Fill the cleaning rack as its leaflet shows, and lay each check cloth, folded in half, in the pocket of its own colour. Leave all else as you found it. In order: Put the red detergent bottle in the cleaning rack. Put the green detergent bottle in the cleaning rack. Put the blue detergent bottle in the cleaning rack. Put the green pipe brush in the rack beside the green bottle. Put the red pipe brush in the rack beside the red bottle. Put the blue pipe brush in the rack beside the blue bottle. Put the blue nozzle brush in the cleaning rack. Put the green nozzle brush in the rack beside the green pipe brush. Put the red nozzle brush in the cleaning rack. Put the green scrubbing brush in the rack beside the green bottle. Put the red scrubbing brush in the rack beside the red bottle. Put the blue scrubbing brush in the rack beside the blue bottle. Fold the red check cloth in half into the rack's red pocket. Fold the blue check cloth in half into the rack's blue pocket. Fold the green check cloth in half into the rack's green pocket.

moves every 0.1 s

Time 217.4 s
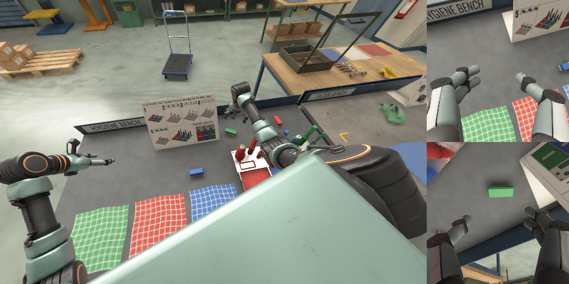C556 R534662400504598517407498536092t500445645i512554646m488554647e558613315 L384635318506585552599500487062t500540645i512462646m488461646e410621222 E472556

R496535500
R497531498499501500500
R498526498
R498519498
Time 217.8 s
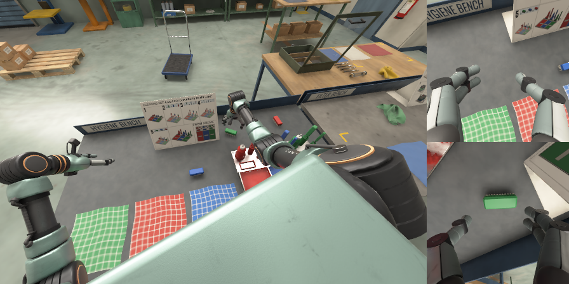C556 R533676400505599513407500538092t500445645i512554646m488554647e553612316 L384635318506585552599500487062t500540645i512462646m488461646e410621222 E472556

R499513498500500500500
R500505499
R500501499
hold
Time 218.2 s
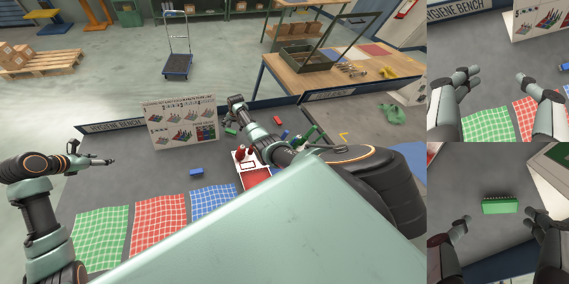C556 R532680400505599513407500538092t500445645i512554646m488554647e552612316 L384635318506585552599500487062t500540645i512462646m488461646e410621222 E472556

hold
hold
hold
R499505499
R498512499
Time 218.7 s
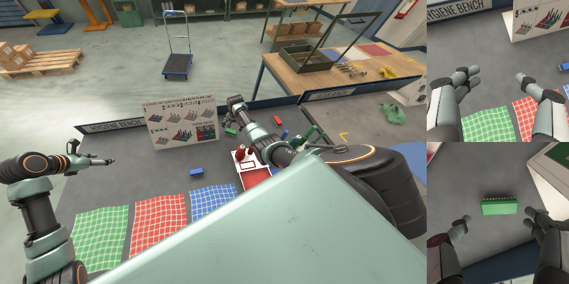C556 R532682400505599513407500538092t500445645i512554646m488554647e552612316 L384635318506585552599500487062t500540645i512462646m488461646e410621222 E472556

R497515498
R498514498
R499514499
R500513499
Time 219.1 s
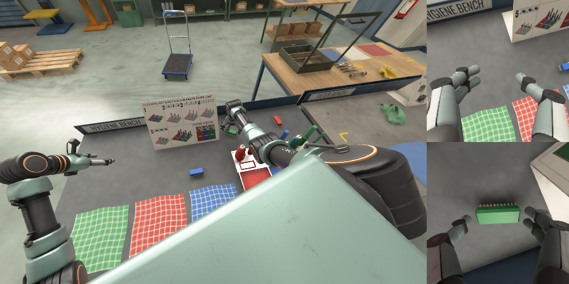C556 R531688400505599513408500538092t500445645i512554646m488554647e549611317 L384635318506585552599500487062t500540645i512462646m488461646e410621222 E472556

R500507498
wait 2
R500499499
hold
Rt500509500i500495500m500496500
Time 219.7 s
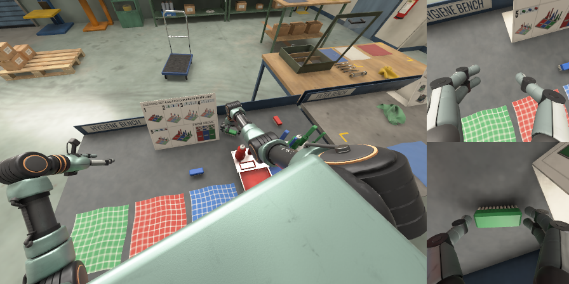C556 R531690399505599513407500538092t500445645i512554646m488554647e549611318 L384635318506585552599500487062t500540645i512462646m488461646e410621222 E472556

hold
Ri500494500m500496500
Rt500501500i500494500m500496500
Ri500494500m500496500
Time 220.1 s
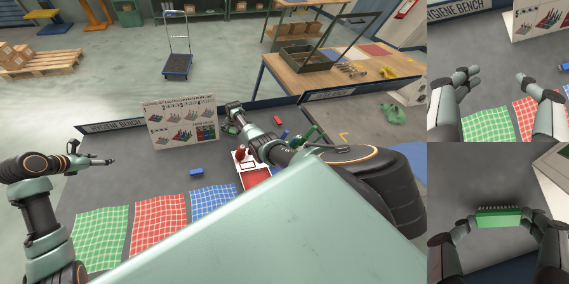C556 R531690399505599513407500538079t500452645i512547646m488549647e549611317 L384635318506585552599500487062t500540645i512462646m488461646e410621222 E472556

Rt500495500i500499500m500495500
Ri500501500m500495500
Rm500495500
Rm500495500
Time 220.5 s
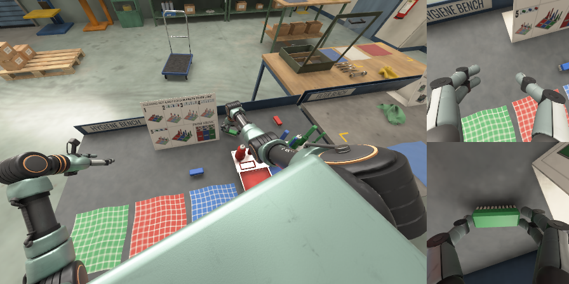C556 R531690399505599513407500538081t500448645i512547646m488544647e549611317 L384635318506585552599500487062t500540645i512462646m488461646e410621222 E472556

Rm500495500
Rt500504500i500499500m500499500
Rt500509500i500495500m500497499
Rt500513500i500492500m500494499
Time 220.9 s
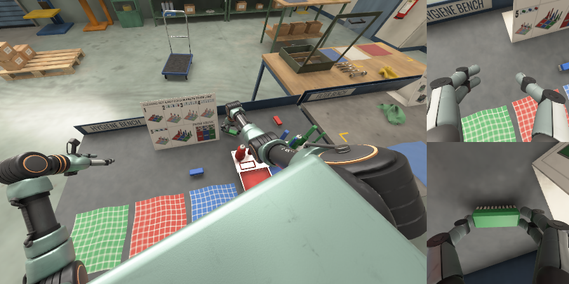C556 R531690399505599513407500538077t500450645i512545646m488544647e549611317 L384635318506585552599500487062t500540645i512462646m488461646e410621222 E472556

Rt500513500i500491500m500490499
Rm500488499
Rt500513499i500491500m500487499
hold
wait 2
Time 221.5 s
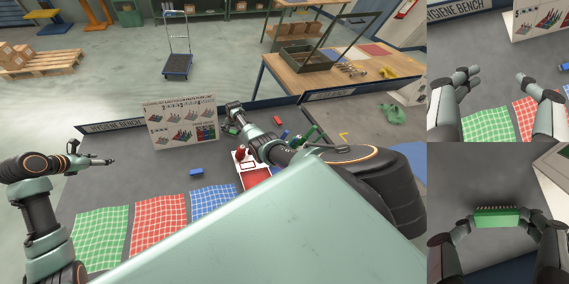C556 R531690399505599513407500538075t500451645i512544647m488543646e549611317 L384635318506585552599500487062t500540645i512462646m488461646e410621222 E472556

R501491498
R502482496
R502473492
R501469487500499500500
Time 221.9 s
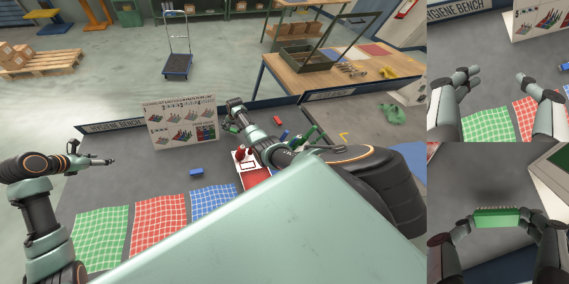C556 R531682397505599513407500538075t500451645i512544647m488543646e552613315 L384635318507585552599500487062t500540645i512462646m488461646e410621222 E472556

R497469479500497500500
R493471472500495500500
R489475468500495500500
R487478467499495500500
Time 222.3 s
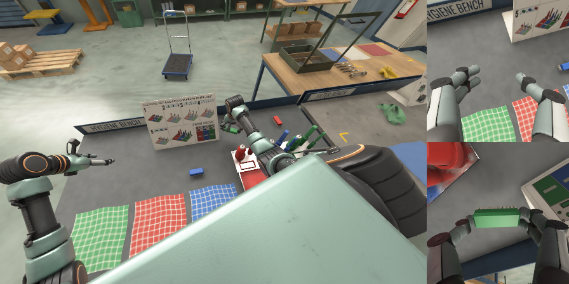C556 R528670386504599514405500531075t500451645i512544647m488543646e557619306 L384635318506585552599500487062t500540645i512462646m488461646e410621222 E472556

R485482465499494500500
R484484464499494500500
R482488463499494500500
R481491463500493500500
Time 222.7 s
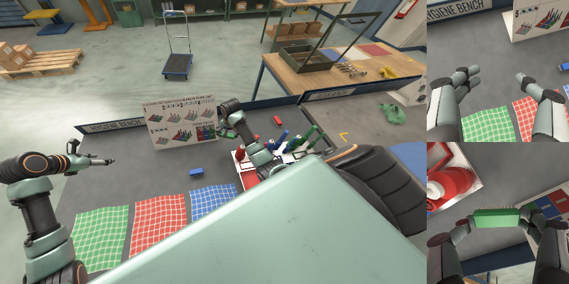C556 R521664371503599514403500523075t500451645i512544647m488543646e556624296 L384635318506585552599500487062t500540645i512462646m488461646e410621222 E472556

R482493462500493500500
R484495461499493500500
R490498459499493500500
R498500459500493500500
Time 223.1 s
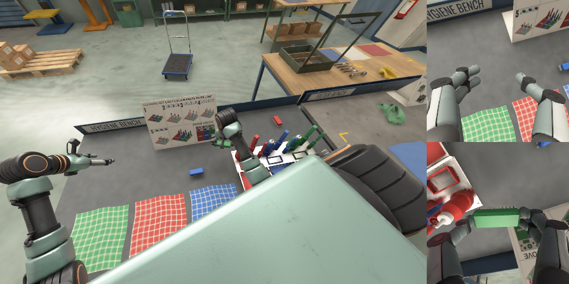C556 R515663355502599514401500512075t500451645i512544647m488543646e551629282 L384635318507585552599500487062t500540645i512462646m488461646e410621222 E472556

R504503459500494500500
R509505458500495500500
R514506461499495500500
R518507463499496500500
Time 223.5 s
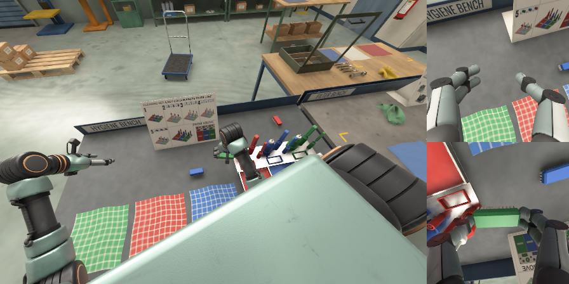C556 R519665338500599514400500504075t500451645i512544647m488543646e555631265 L384635318507585552599500487062t500540645i512462646m488461646e410621222 E472556

R524508468500497500500
R530509472
R535509476
R535509479
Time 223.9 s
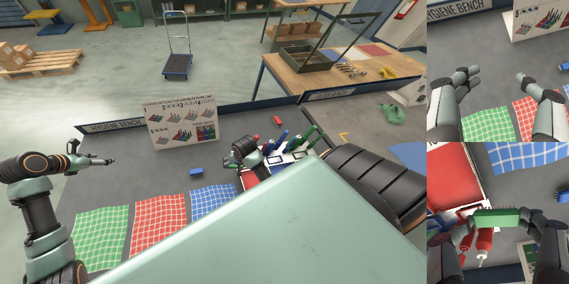C556 R530669328500599514400500503075t500451645i512544647m488543646e572628254 L384635318507585552599500487062t500540645i512462646m488461646e410621223 E472556

R532508482
R526506485
R519504489
R513503492
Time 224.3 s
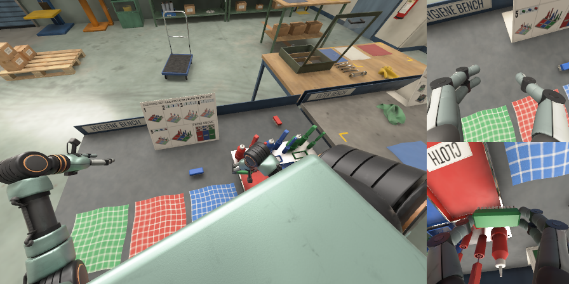C556 R541672321500599514400500503075t500451645i512544647m488543646e592619253 L384635318506585552599500487062t500540645i512462646m488461646e410621223 E472556

hold
R502500498
hold
hold
B499498501
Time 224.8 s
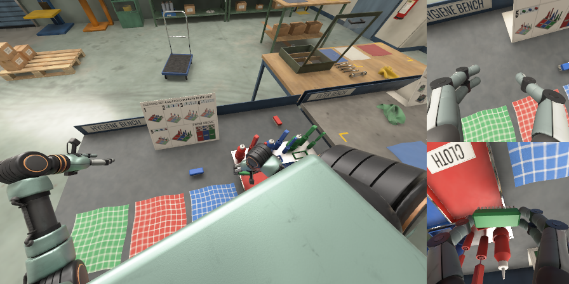C556 R543672320500599514400500503075t500451645i512544647m488543646e596617253 L384635318506585552599500487062t500540645i512462646m488461646e410621223 E472556

B497493502
B494485504
B491476507
B487468509
